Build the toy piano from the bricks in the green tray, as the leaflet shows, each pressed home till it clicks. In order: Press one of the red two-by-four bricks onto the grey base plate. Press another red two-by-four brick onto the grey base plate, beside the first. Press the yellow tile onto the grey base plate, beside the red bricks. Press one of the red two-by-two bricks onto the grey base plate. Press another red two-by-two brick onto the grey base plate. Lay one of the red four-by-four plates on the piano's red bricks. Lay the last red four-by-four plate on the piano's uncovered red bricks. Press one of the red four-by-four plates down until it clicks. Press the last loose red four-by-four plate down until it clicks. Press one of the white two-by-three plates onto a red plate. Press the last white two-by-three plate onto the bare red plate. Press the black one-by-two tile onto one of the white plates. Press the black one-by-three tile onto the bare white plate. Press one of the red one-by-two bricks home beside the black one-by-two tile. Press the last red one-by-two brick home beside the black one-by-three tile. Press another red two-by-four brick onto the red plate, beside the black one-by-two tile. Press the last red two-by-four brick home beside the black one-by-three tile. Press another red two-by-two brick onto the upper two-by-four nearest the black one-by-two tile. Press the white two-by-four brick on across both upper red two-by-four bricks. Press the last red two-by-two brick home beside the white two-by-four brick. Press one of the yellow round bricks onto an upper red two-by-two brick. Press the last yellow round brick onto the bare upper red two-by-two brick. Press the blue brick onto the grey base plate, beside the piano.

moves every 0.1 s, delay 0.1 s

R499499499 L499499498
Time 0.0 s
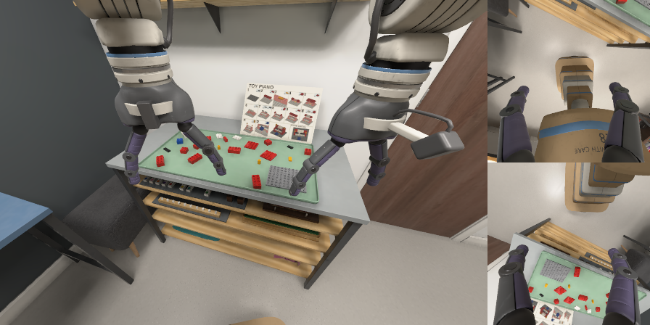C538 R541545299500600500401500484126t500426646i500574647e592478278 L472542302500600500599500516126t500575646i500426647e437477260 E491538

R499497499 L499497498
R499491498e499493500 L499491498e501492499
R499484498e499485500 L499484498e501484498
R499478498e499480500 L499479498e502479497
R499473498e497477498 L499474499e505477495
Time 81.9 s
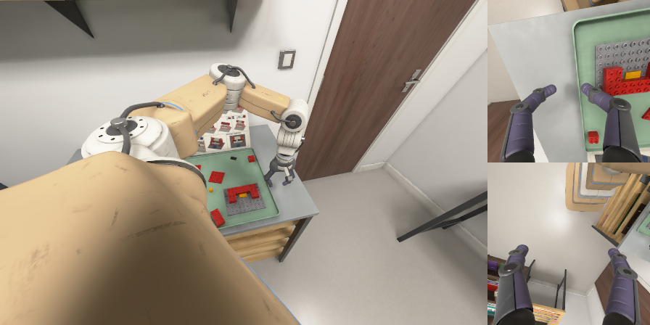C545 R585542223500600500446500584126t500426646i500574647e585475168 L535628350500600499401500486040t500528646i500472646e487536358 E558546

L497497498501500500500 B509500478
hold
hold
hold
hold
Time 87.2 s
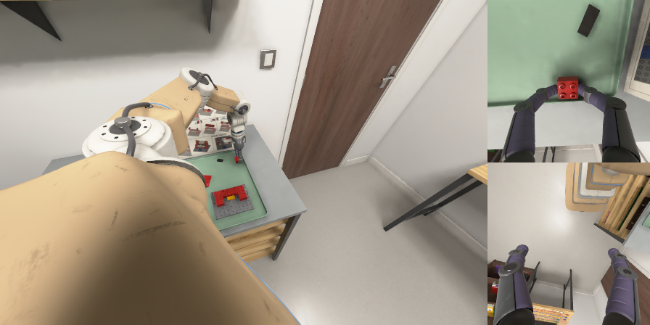C545 R585542223500600500446500584126t500426646i500574647e585475168 L493639399500600500473500596027t500521646i500478646e464539362 E558546

L499480498
L499486498
hold
L500498499
hold
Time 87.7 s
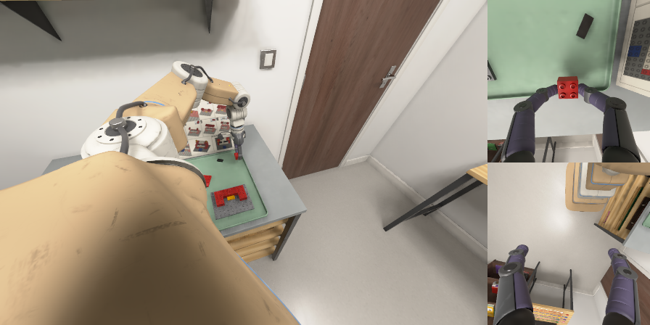C545 R585542223500600500446500584126t500426646i500574647e585475168 L493633399500600500473500596027t500521646i500478646e462536362 E558546

L498498497
L489498489500502500500
L477498481500505500500
L466498473500507500500
L459498466500509500500
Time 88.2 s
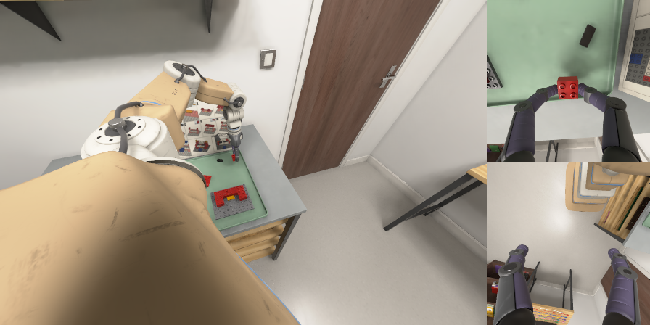C545 R585542223500600500446500584126t500426646i500574647e585475168 L486633393500600500478500598027t500521646i500478646e449535360 E558546

L457498463499510500500
L456498463499509500500
L456500464499509500500
L457502465499510500500
L465503471499510500500e467505476
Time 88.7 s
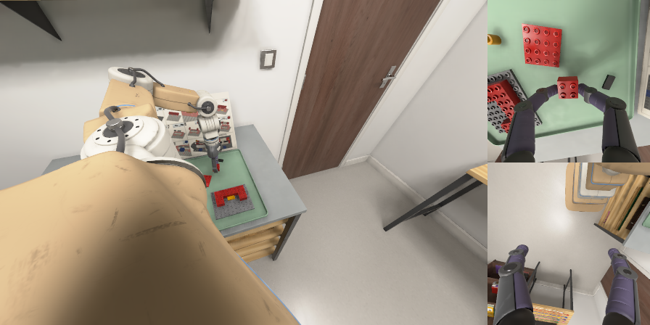C545 R585542223500600500446500584126t500426646i500574647e586475168 L461634372500600500497500600027t500521646i500478646e422536348 E558546

L477504480499508500500e479505483
L486506487499506500500
L492506493499504500500
hold
L499499498500501500500
